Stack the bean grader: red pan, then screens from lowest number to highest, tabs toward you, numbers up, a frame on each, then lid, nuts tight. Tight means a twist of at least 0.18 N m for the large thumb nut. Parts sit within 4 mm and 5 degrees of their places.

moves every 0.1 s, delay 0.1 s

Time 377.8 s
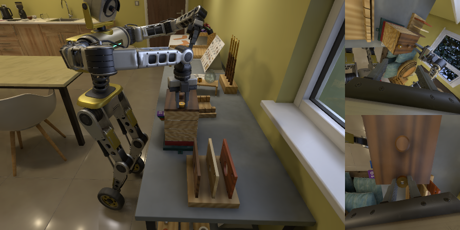C533 R507602427501600500600499507027e444541392 L522561504474568431512431428075e495550595

R500500502501552500500
R500500502501552500500e499493501
R500500502501541501500
R500500502501520500500
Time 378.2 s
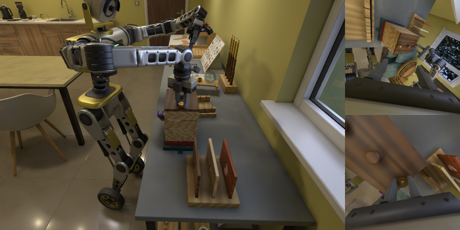C533 R507603427501600500577499436027e444539392 L522561504474568431512431428075e494550595

R500500502501505500500
hold
hold
R501500502501500500514
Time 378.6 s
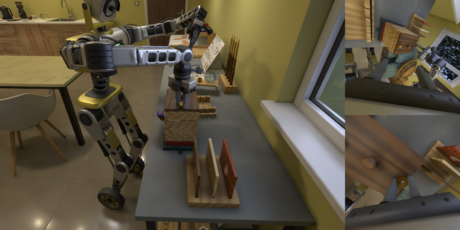C533 R507603427501600500570499429027e444539393 L522561504474568431512431428075e495550595

R501500502501500500513
R500500500
L500500499
R500500499500488500500
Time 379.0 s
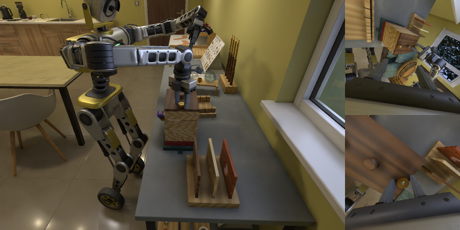C533 R507603428501600501570500429040e444539393 L522561505474568431512431428075e495550595

R500500499500467500500
R500500499500453500500
R500500500500448500500 L500500501
R500500501500447499500
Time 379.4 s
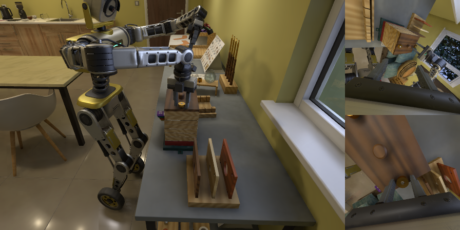C533 R507603428500600501596500472040e444540392 L522561504474568431512431428075e495550595

R500500501500447499500
R500500500499448499500
R500500500499448499500
R500499500500448499500e500500500
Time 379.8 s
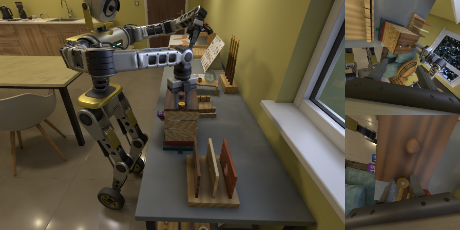C533 R507603428501600501588499548040e444542392 L522561505474568431512431428075e494550595

R500500500500448500500
R501500500499447499500
R501500500500447499500
R500500500500448500500
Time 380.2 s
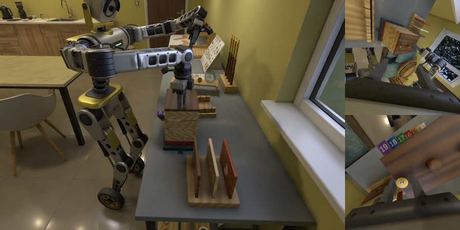C533 R507602428501600501527499596040e444543392 L522561505474568431512431428075e495551595

R500500500500448500500
R500500500500447499500
R500500500500447499500e499500499
R500500500499448499500
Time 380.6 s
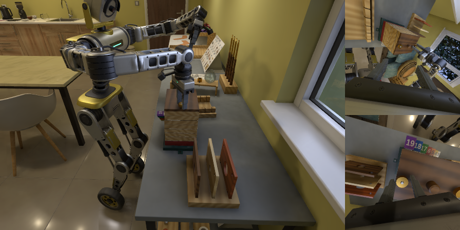C533 R507602428500600501451499587040e444545391 L522561505474568431512431428075e495551595

R500500501499448499500
R500500501500448500500
R500500500500448500500
R500500500500448499500
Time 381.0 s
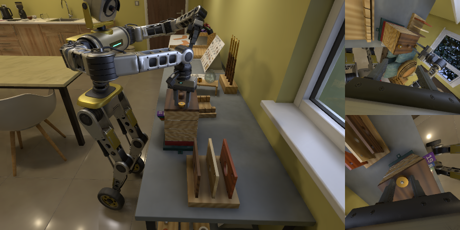C533 R507602428500600501404500528040e444546391 L522561505474568431512431428075e494550595

R500500500500447499500
R500500499500447500500e501499501
R500500500499448500500
R500499500499448499500
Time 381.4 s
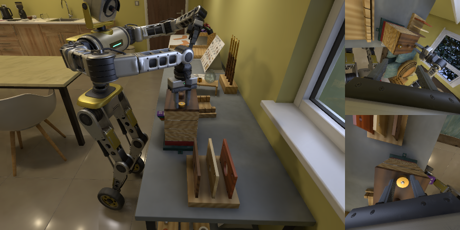C533 R507602428500600501413501452040e444547391 L522561505474568431512431428075e494550595

R500500500500447499500
R500500500500448500500
R500500500500448500500
R500500500500459499500
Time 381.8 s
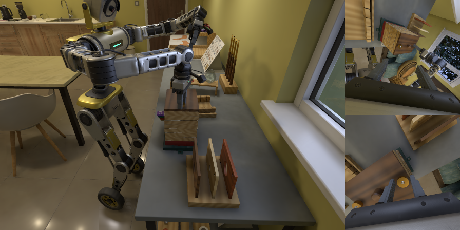C533 R507602428500600501472501404040e444548391 L522561505474568431512431428075e495551595

R500500500500480499500
R500500500
hold
R500500500500500501460
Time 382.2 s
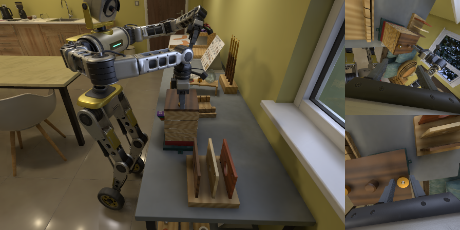C533 R507602428501600501500501400040e444548391 L522561505474568431512431428075e495551595

hold
hold
hold
R500500501500512500500
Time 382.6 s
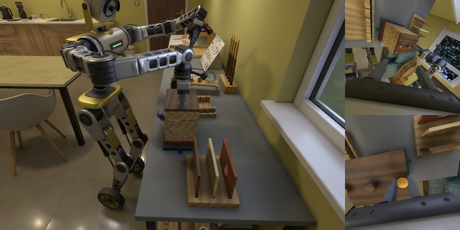C533 R507602428500600501500501400027e444548391 L522561504474568431512431428075e494551595

R500500501500533500500e501496501
R500500501500547500500
R500500501500552500500
R500500501501553501500
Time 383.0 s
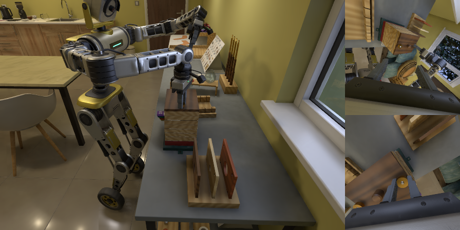C533 R507602428501600501451501413027e444547391 L522561504474568431512431428075e495550595

R500500501501552501500
R500500502501552501500e499496500
R500500502501552501500
R500500502501552501500
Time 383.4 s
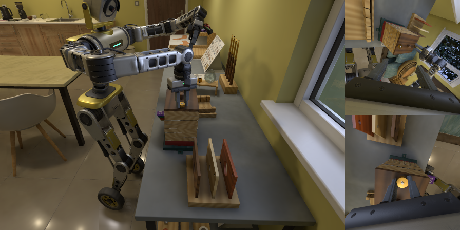C533 R507602428501600501404501473027e444547391 L522561504474568431512431428075e494551595

R500500502501553501500
R500501502501553501500
R501501502501552501500
R501501502501552501500e500496501
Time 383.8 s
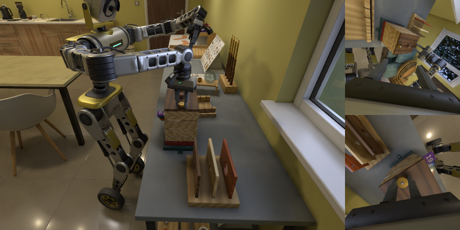C533 R507602428501600500413501549027e444546391 L522561504474568431512431428075e495550595

R501500502502552500500 L501500500
R501500502502552500500
R501500502502552501500
R501500502502553501500
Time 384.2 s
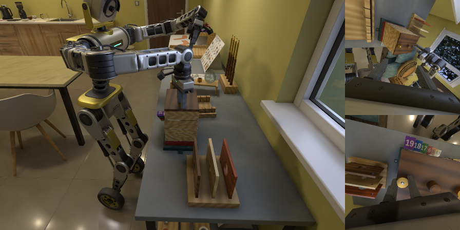C533 R507602428501600500473500596027e444544392 L523561504474568431512431428075e495551595

R501501502502553500500
R501501501501552500500e500494501
R501501501501552500500
R501500501501552500500
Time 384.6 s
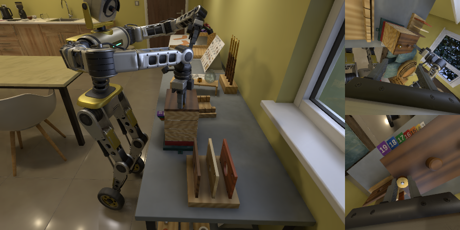C533 R507602428500600500549500587027e444543392 L522561504474568431512431428075e495550595

R501500501502552500500
R501500501502552500500
R501500501501553500500
R501500501501553500500
